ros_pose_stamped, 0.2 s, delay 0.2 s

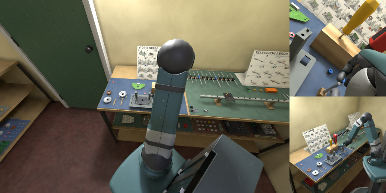R 329 -373 51, 2 -3 -100, 55 -83 3, 8, tips 17 31 106, 18 63 108, 6 43 74. Base. Head -43 49. Camera -3 119 735, 49 -45 -75, -68 -73 0
pose: {position: {x: 0.3287, y: -0.3732, z: 0.0508}, orientation: {x: 0.957, y: 0.290, z: 0.006, w: 0.015}}
gripper: {position: 0.0077}
thumb: {thumb_x: 0.0173, thumb_y: 0.0306, thumb_z: 0.1065}
index: {index_x: 0.0178, index_y: 0.0630, index_z: 0.1077}
middle: {middle_x: 0.0063, middle_y: 0.0435, middle_z: 0.0743}
base: {forward: 0.0000, left: 0.0000, turn_left: 0.000}
head: {pan: -0.748, tilt: 0.847}

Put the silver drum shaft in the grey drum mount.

pose: {position: {x: 0.3289, y: -0.3734, z: 0.0477}, orientation: {x: 0.957, y: 0.290, z: 0.005, w: 0.016}}
gripper: {position: 0.0027}
thumb: {thumb_x: 0.0173, thumb_y: 0.0356, thumb_z: 0.1065}
index: {index_x: 0.0178, index_y: 0.0580, index_z: 0.1077}
middle: {middle_x: 0.0062, middle_y: 0.0435, middle_z: 0.0746}
base: {forward: 0.0002, left: 0.0000, turn_left: 0.000}
